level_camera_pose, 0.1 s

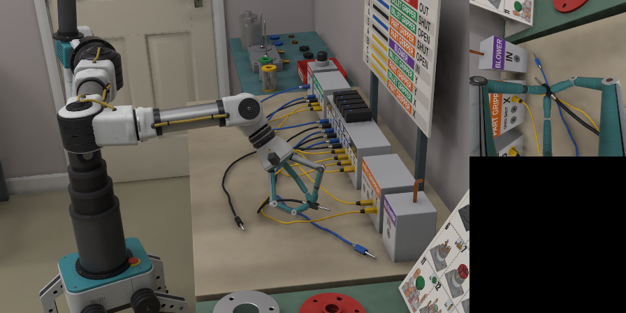R 140 803 1294, 54 79 -29, -70 61 37, 11, tips 0 -10 165, 12 6 166, -12 6 166. Base. Camera 877, -3 45 89, 100 6 0
R535701574554579471430561537011t500500500i500500500m500500500 B500500500

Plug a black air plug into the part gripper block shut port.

R536700581559579482425562523000t500501499i483498490m517498490
